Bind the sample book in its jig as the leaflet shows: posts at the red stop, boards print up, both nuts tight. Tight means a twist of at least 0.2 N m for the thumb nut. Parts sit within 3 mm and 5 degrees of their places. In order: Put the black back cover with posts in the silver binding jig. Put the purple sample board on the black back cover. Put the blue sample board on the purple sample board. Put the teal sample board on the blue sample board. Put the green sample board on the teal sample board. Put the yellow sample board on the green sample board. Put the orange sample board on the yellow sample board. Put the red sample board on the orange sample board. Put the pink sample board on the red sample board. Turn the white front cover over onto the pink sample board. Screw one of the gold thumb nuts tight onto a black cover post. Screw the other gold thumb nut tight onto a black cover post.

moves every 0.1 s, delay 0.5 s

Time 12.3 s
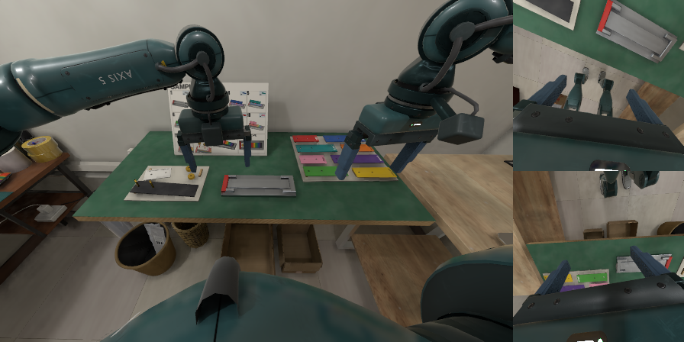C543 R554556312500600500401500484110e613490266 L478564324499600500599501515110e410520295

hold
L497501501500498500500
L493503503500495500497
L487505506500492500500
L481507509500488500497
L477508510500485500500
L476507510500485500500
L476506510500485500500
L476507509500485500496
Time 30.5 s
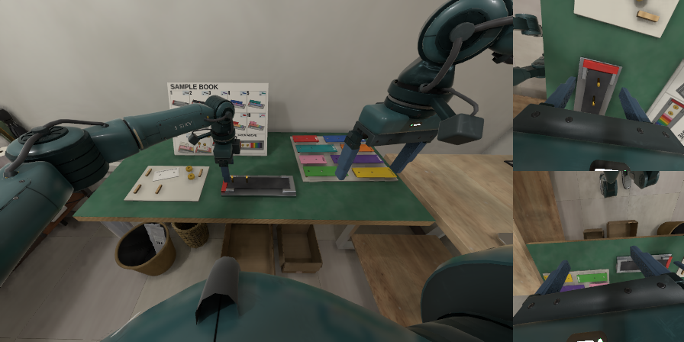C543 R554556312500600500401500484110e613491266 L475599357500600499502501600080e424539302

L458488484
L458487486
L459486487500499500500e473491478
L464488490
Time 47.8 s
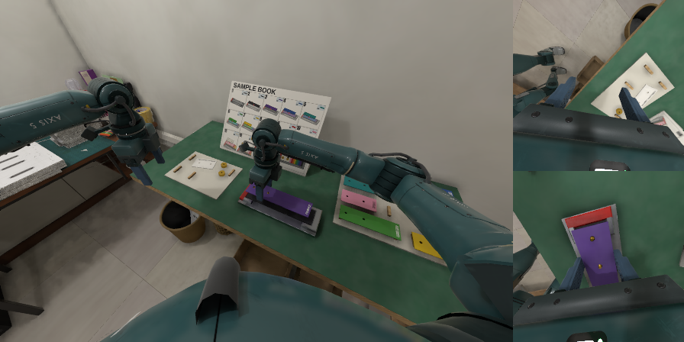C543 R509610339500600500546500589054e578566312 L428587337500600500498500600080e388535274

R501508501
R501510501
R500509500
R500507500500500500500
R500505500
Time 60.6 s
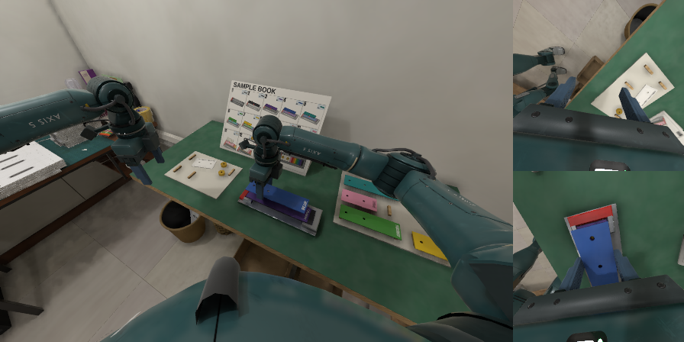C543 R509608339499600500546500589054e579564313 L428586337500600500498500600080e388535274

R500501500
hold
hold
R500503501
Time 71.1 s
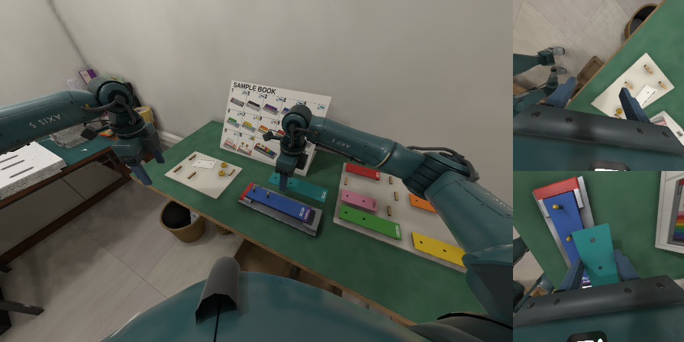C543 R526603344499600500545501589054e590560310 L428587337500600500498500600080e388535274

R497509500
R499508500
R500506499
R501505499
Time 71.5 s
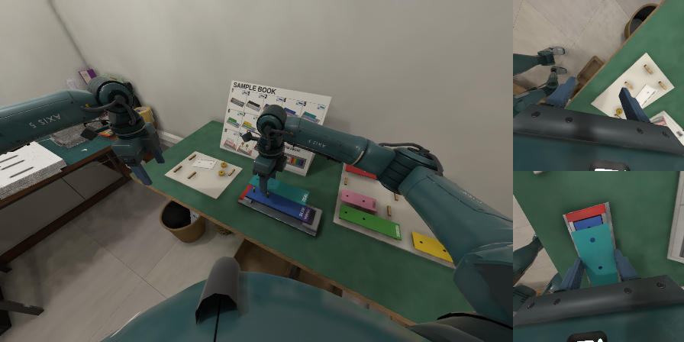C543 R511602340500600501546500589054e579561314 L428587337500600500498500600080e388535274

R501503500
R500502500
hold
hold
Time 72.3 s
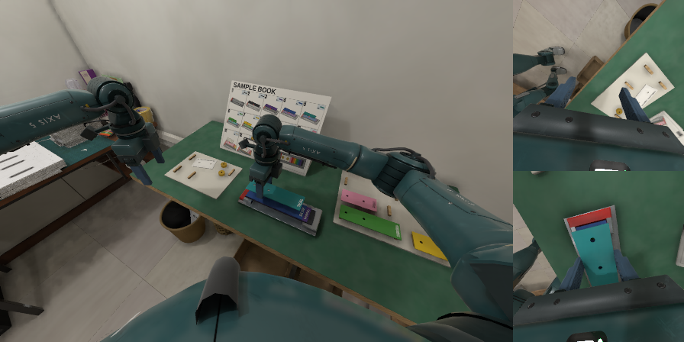C543 R509607340499600501546500589054e578563313 L428587337500600500498500600080e388535274

R500504500
R500505500
R500505500
R500504500
hold
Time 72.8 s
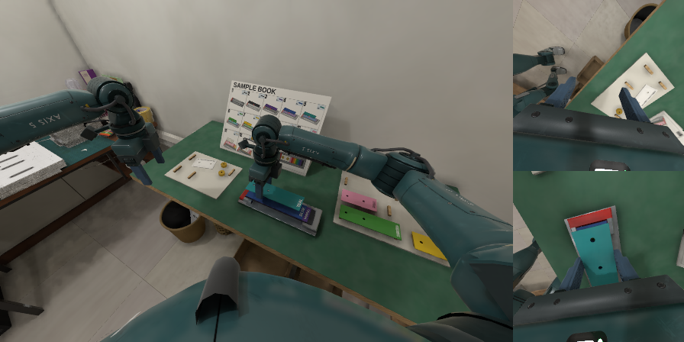C543 R508608340499600501546500589054e578563313 L428587337500600500498500600080e388535274

hold
hold
hold
R500504501
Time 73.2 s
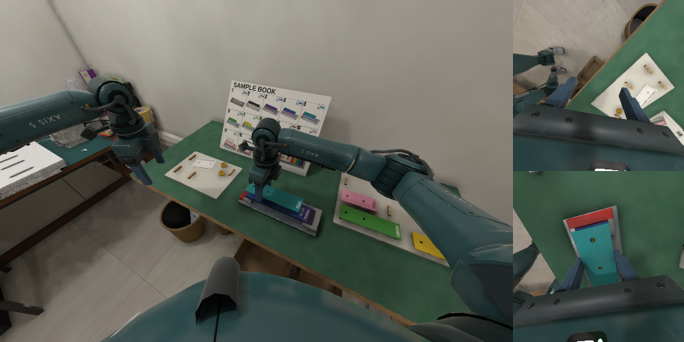C543 R508610340499600501546500589054e578564313 L428587337500600500498500600080e388535274

R501507501
R500509500
R500511500
R501513500
R501515500
hold
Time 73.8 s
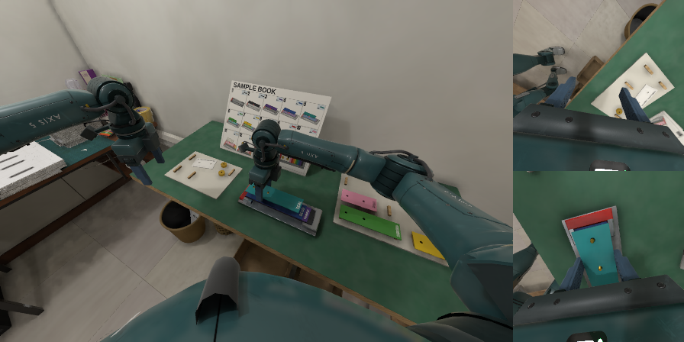C543 R508611340499600501546500589054e578565313 L428587337500600500498500600080e388535274

hold
hold
R501512500
R501509500
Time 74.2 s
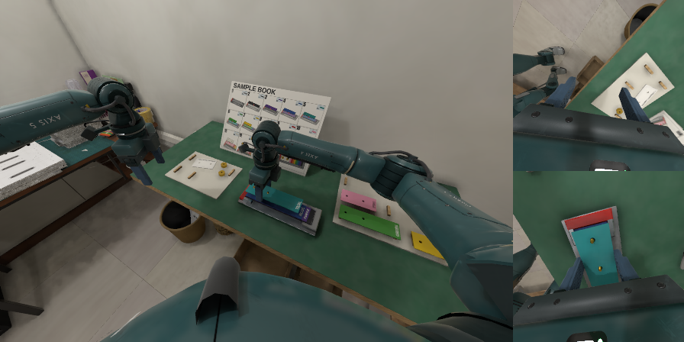C543 R508611340499600501546500589054e578565313 L428587338500600500498500600080e388535275

R501505499
R501502499
R501501500
R501499500499500499500
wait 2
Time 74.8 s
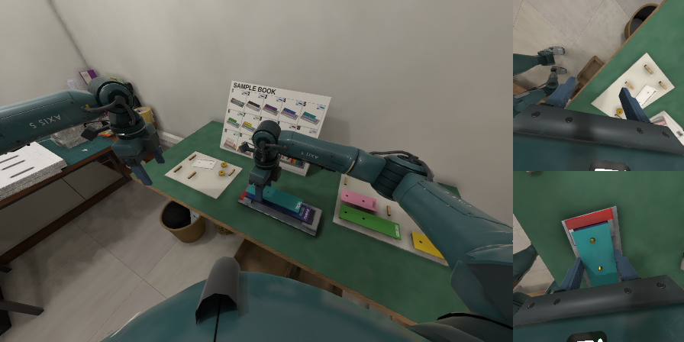C543 R508611340499600501546500589054e578565313 L428587338500600500498500600080e388535275

hold
R500499500
R500498500
hold
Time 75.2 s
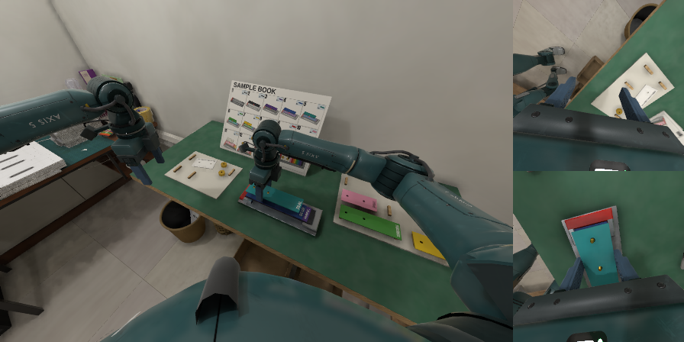C543 R508611340499600501546500589054e578565313 L428586337500600500498500600080e388535274

R501499500
hold
hold
hold
R500502500
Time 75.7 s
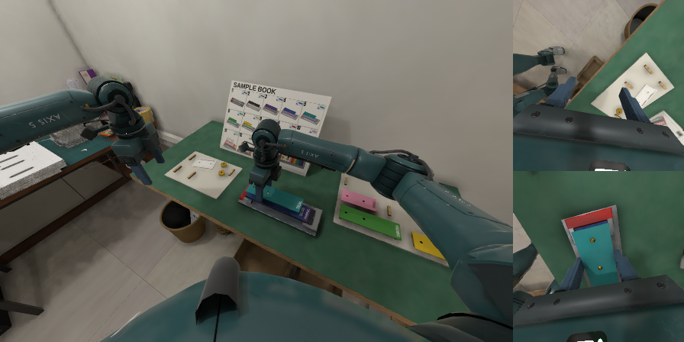C543 R508610340500600500546500589054e578564313 L428586337500600500498500600080e388535274

R499503500
R499504500
R500504500
R500504500
R500505500
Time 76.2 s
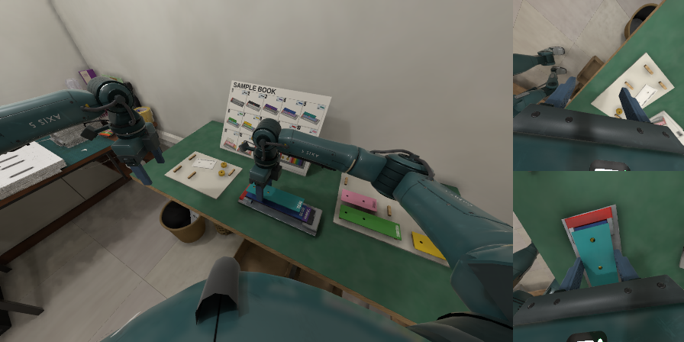C543 R509610340500600500546500589054e578564313 L428587337500600500498500600080e388535274

R500506499
hold
hold
hold
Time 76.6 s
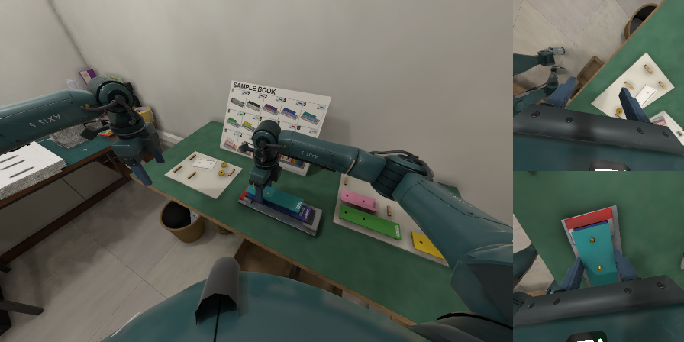C543 R508611340499600501546500589054e578565313 L428587338500600500498500600080e388535274

hold
R500504499
R500503498
R500499498
R500496498
R500492499
R500491500
R500492500
R500493500
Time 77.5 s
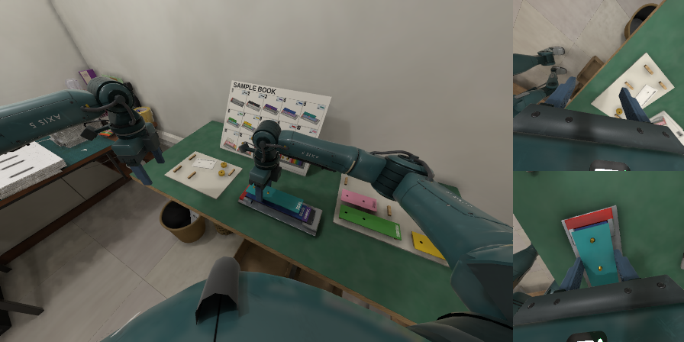C543 R508611340499600501546500589054e578565313 L428587338500600500498500600080e388535274

R500495500
R500497501
hold
hold
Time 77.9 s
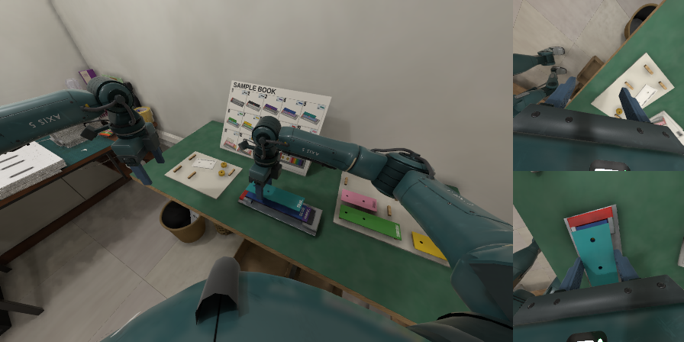C543 R508608339500600500546500589054e578564313 L428586337500600500498500600080e388535274

hold
R499500500
R499502500
R500503501
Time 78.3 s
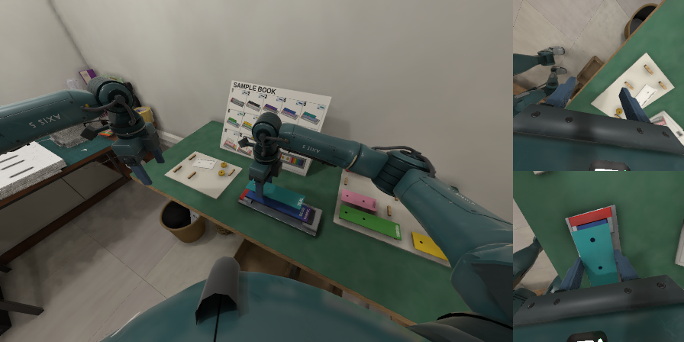C543 R509606339500600500546500589054e578563314 L428587337500600500498500600080e388535274

R500504501
R500504500
R500504500
hold
R500501499
R500501499
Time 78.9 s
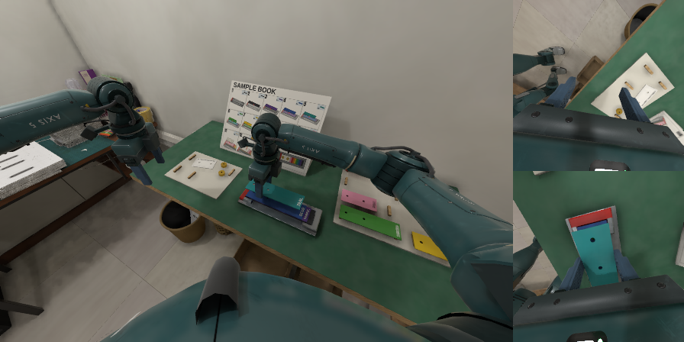C543 R508607340500600500546500589054e578563314 L428587337500600500498500600080e388535274

hold
hold
hold
R501500500
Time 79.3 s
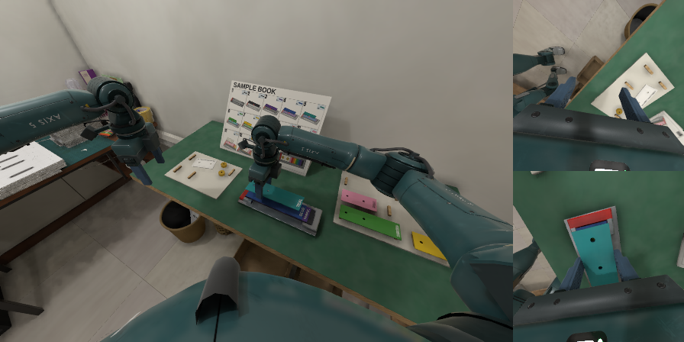C543 R508608340500600500546500589054e578563313 L428587337500600500498500600080e388535274

R501501500
R500503500
R500504500
R500505500
R501507500
R501506500
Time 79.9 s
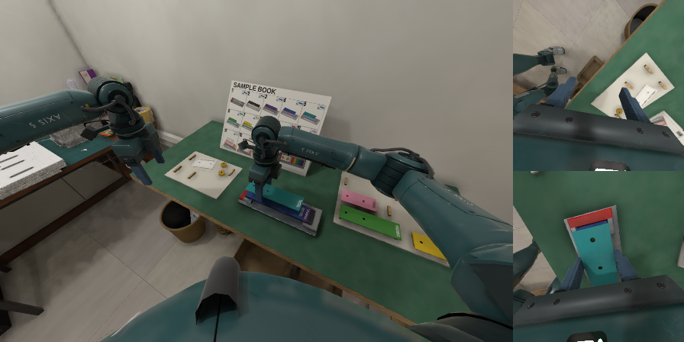C543 R508608340500600500546500589054e578564313 L428587337500600500498500600080e388535274

R500505500
hold
R500502500
hold
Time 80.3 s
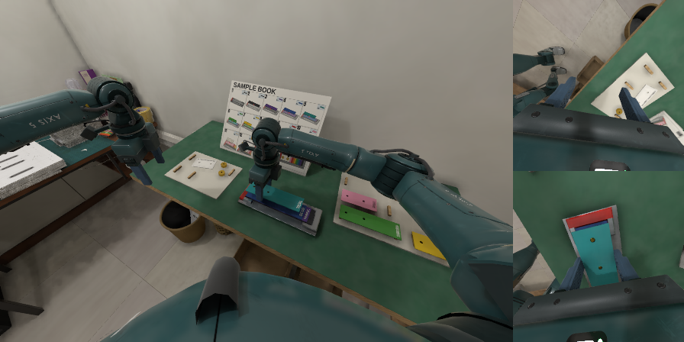C543 R508610340500600500546500589054e578564313 L428587337500600500498500600080e388535274

hold
hold
R500501500
R500502500
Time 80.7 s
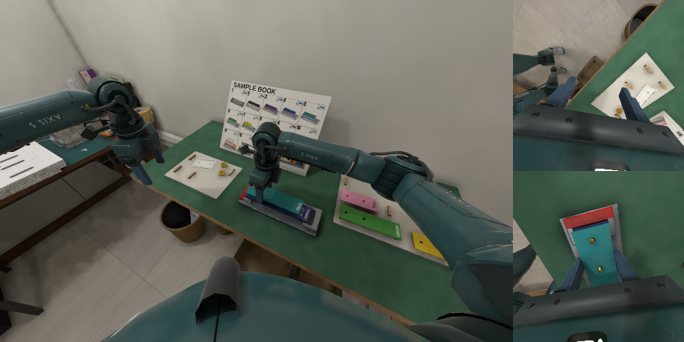C543 R509612340500600500546500589054e578565313 L428587337500600500498500600080e388535274

R500503500
R500503500
R500503500
hold
R499501500
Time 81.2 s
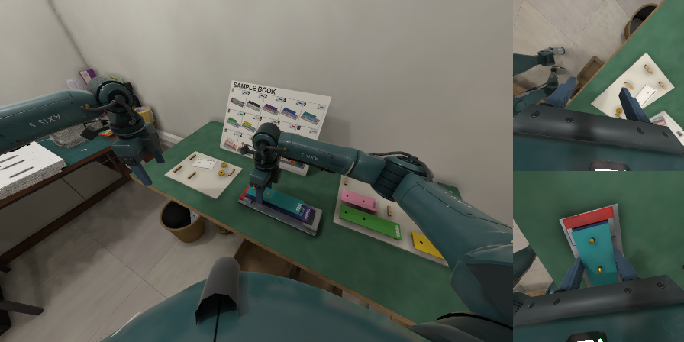C543 R509613340500600500546500589054e578565313 L428587337500600500498500600080e388535274

hold
R500500500
hold
hold
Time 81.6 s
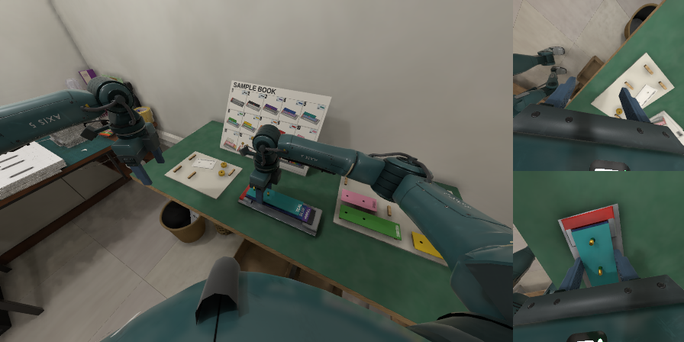C543 R509614340500600500546500589054e578566312 L428587337500600500498500600080e388535274

R500500500500500500514
R500500500500500500512
hold
hold
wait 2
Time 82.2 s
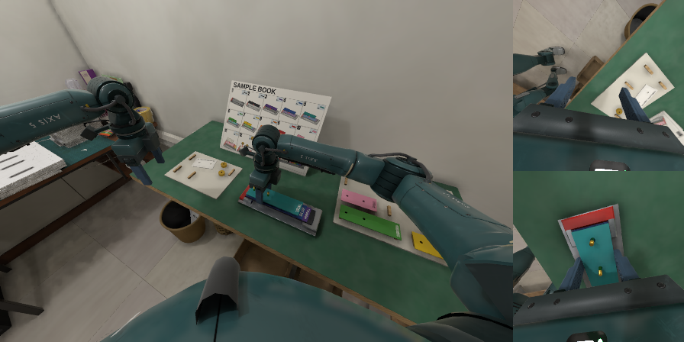C543 R509614340500600500546500589054e578566312 L428587337500600500498500600080e388535274

R500495500
R500489500500500500503
R501482500
R504477500500500500496
R514476497
R526480492
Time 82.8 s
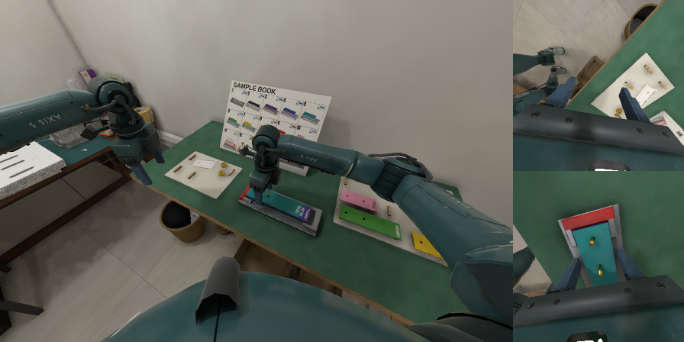C543 R509614340500600500546500589066e578566312 L428587337500600500498500600080e388535274

R537488489
R542496488500499500500
R545501488
R545503488
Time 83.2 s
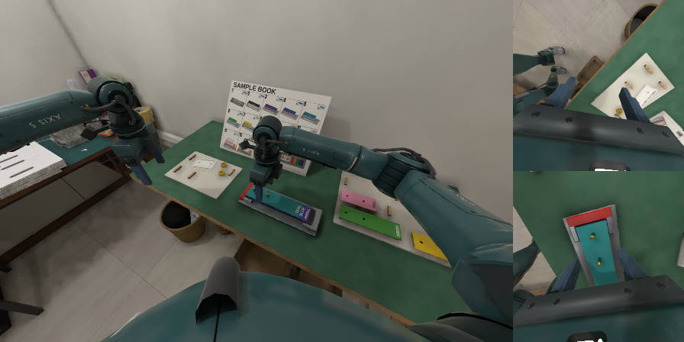C543 R509607340500600500546500589068e579563313 L428587337500600500498500600080e388535274

R545502489
R545501490499499500500
R545501489
R544500488500499499500
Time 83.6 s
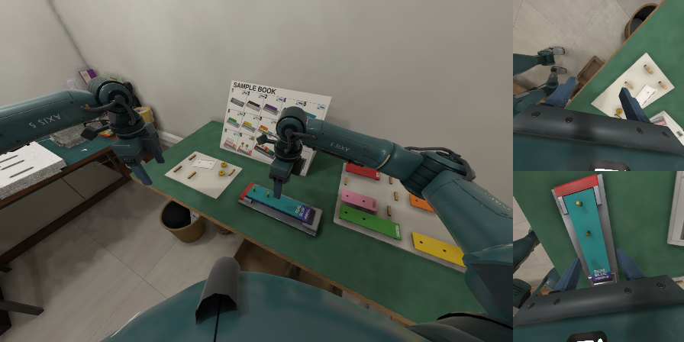C543 R524601335499600501545500589065e593560309 L428587337500600500498500600080e388535274

R544500488
R547499489
R547498490
R544498490500499500500
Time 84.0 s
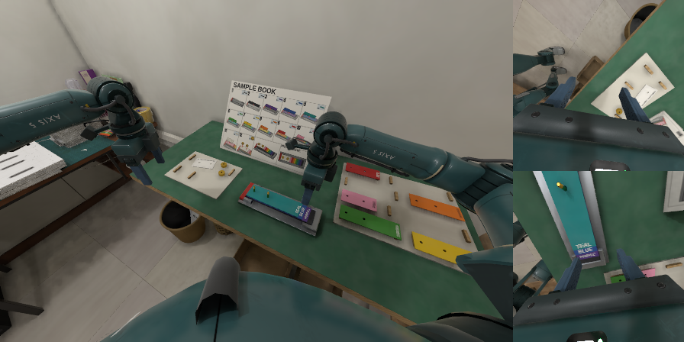C543 R544602331499600500544500590065e611558297 L428587337500600500498500600080e388535274

R536503491
R527510492
R515515495
R506516499
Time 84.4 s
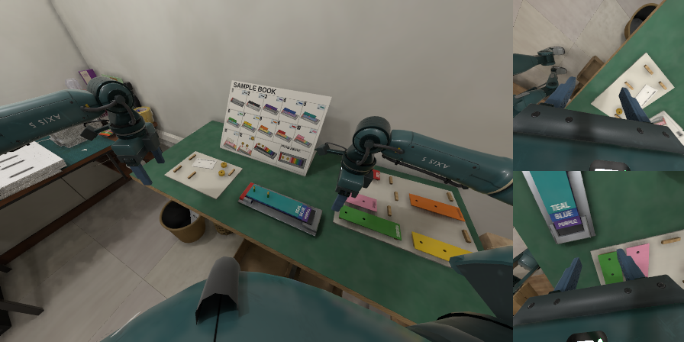C543 R565602326500600501544500590065e625552281 L428587337500600500498500600080e388535274

R501514500
R500511500
R500507500
R500505499
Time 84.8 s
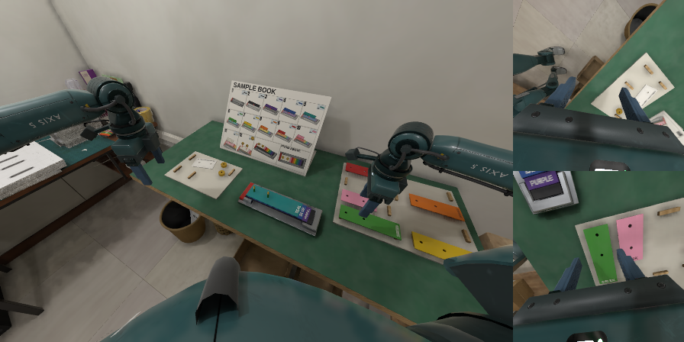C543 R581603322500600501543499590065e632545267 L428587338500600500498500600080e388535274

hold
hold
hold
R500504501
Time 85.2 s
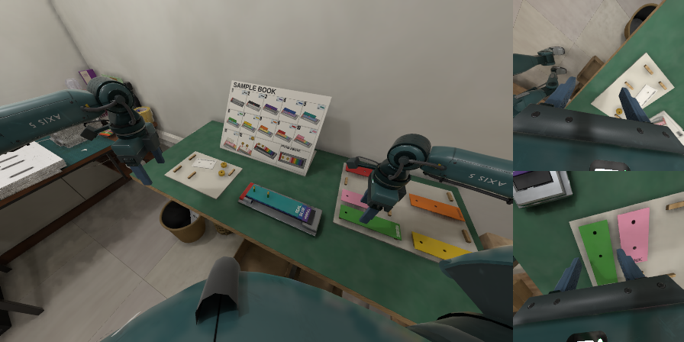C543 R582609321500600500543500590065e632545266 L428587337500600500498500600080e388535274

R500508501
R500512501500499500500
R500515501
R500514500
R500511500
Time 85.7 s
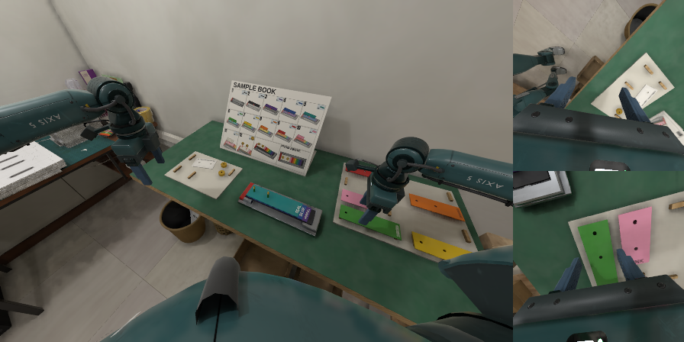C543 R582611321500600501543499590065e632545266 L428587337500600500498500600080e388535274

R501507500
R501505500
hold
R499501500
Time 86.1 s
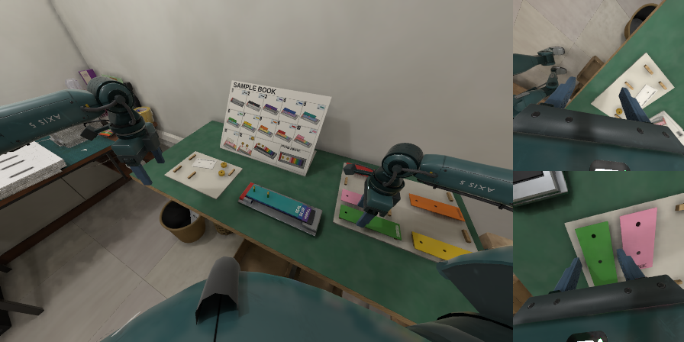C543 R582616322500600501542500591065e632547267 L428587337500600500498500600080e388535274

hold
hold
hold
R500498500
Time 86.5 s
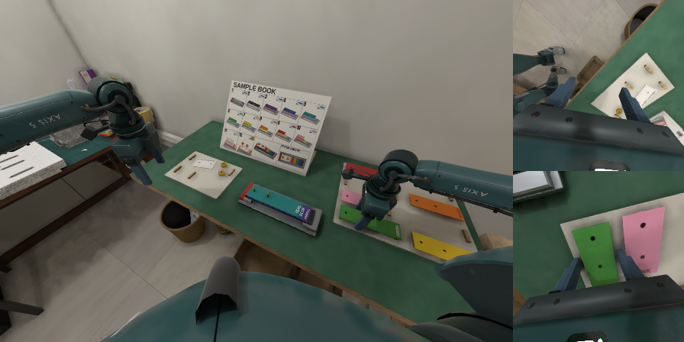C543 R582619322500600501542499591065e632547267 L428587337500600500498500600080e388535274

R500497500500500500460
R500498500500500500460
R500500500500500500460
R500500500500500500490
R500500500499500500490
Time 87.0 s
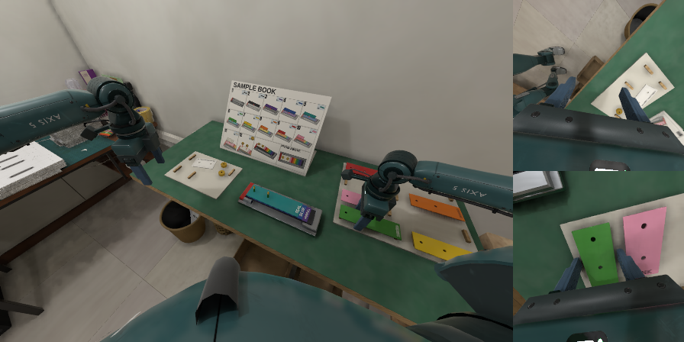C543 R582620322500600501542499591065e632548268 L428587337500600500498500600080e388535274

R500500500499500500490
R500500500500500500500
hold
hold
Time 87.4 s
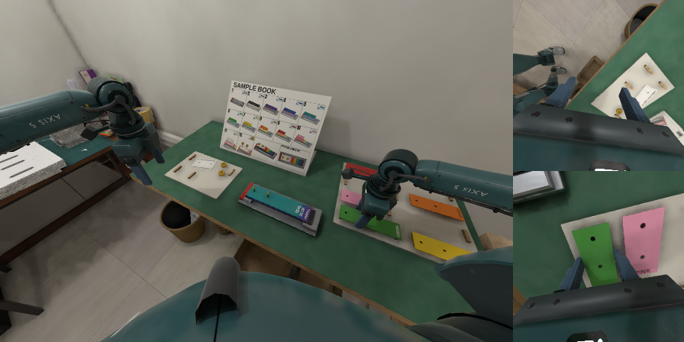C543 R582619322500600501542499591054e632547267 L428587337500600500498500600080e388535274

R499496499
R499490499
R499483499
R496478501
R484478505
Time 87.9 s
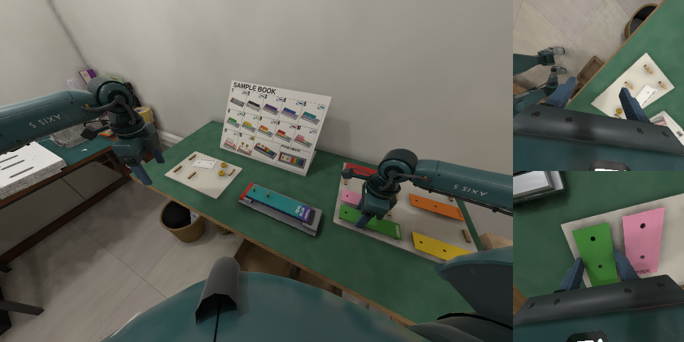C543 R582619322500600500542500591054e632547268 L428587337500600500498500600080e388535274

R470483509500501500500
R461489511
R457494512e479516537
R456496512
